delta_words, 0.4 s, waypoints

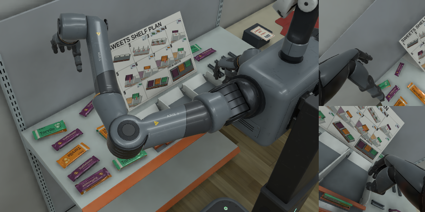R 310 1105 1215, -4 100 5, -61 -7 79, 21, tips 16 28 123, 25 66 124, 6 65 124, -13 41 66. L -262 796 962, 0 100 0, 52 1 -85, 96, tips 17 13 122, 29 -106 123, 6 -107 125, -18 -107 121. Base. Camera 1194, 2 73 69, 100 -3 0

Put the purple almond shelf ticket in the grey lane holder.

R right 122 down 10 away 83 ccw 4 close 1t500500500i500500500m500500500r500500500 L near 1t500500500 B500500500
